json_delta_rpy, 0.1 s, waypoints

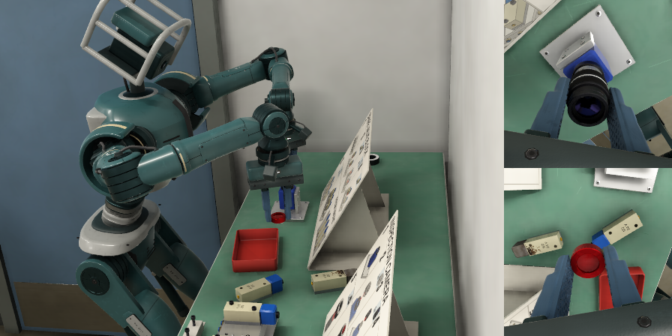R 454 -324 1053, 0 0 -100, -93 -36 0, 31. L 373 126 946, 0 0 -100, -73 -68 0, 36. Base. Camera 784 -1622 1740, -26 88 -40, 97 24 -9

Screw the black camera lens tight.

{"right": {"position": {"x": 0.4, "y": -0.7, "z": 0.2}, "rotation": {"roll": -0.1, "pitch": -0.1, "yaw": -0.2}, "grip": 0.19}, "left": {"position": {"x": 3.6, "y": -1.0, "z": 0.4}, "rotation": {"roll": -0.2, "pitch": -0.4, "yaw": 38.1}, "grip": 0.45}, "base": {"forward": 0.5, "left": -0.6, "turn_left": 0.0}}
